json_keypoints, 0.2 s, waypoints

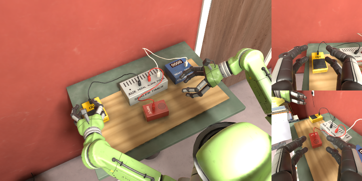R 471 -27 200, 40 75 -53, 88 -47 0, 54, tips 19 -35 147, 18 35 147, -18 35 147, -18 -35 147. L 572 376 210, 94 -13 -32, -14 -99 0, 49, tips 18 33 147, 18 -32 147, -18 -33 147, -18 32 147. Base. Camera 25 379 956, 56 -23 -80, -47 -88 -8
{"right": {"points": [422.5, -116.7, 263.1, 437.7, -9.4, 199.6, 503.3, -44.3, 199.6], "thumb": [18.8, -35.4, 146.8], "index": [18.4, 34.9, 146.9], "middle": [-18.4, 34.9, 146.8], "ring": [-18.4, -34.8, 147.0]}, "left": {"points": [459.6, 391.9, 248.3, 567.5, 341.9, 210.2, 577.1, 410.5, 210.2], "thumb": [18.5, 32.8, 147.0], "index": [18.4, -32.5, 147.3], "middle": [-18.4, -32.7, 146.9], "ring": [-18.4, 32.4, 147.0]}, "base": [0.0, 0.0, 0.000]}

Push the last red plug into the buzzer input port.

{"done": true}
